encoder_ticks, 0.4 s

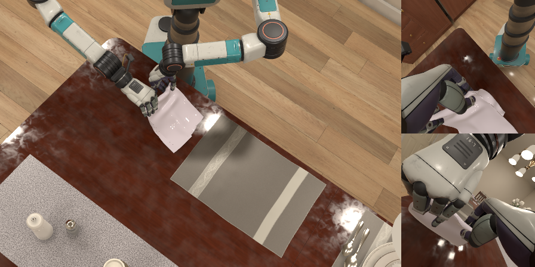R joints 78 83 -93 125 86 -11 -12, 470 -201 110, 30 32 -90, 61 66 44, 0, tips 15 36 122, 21 52 120, 4 50 124, -13 48 120, -28 50 106. L joints 100 2 -99 97 100 -73 -41, 387 -133 106, 30 32 -90, 61 66 43, 1, tips 14 -36 122, 21 -52 120, 4 -51 123, -13 -48 119, -28 -75 108. Torso joints 321. Camera 1191 -333 1557, -38 18 -91, 17 98 12
2934,2988,988,3471,3028,1921,1914,0,15,36,122,21,52,120,4,50,124,-13,48,120,-28,50,106,3180,2074,926,3147,3182,1222,1584,1,14,-36,122,21,-52,120,4,-51,123,-13,-48,119,-28,-75,108,321

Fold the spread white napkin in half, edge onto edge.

2894,2989,1033,3471,3031,1913,1909,0,16,48,118,20,46,118,5,44,121,-13,48,120,-28,50,106,3182,2073,926,3147,3182,1221,1585,0,16,-46,118,20,-47,118,4,-48,122,-12,-48,119,-28,-75,108,320
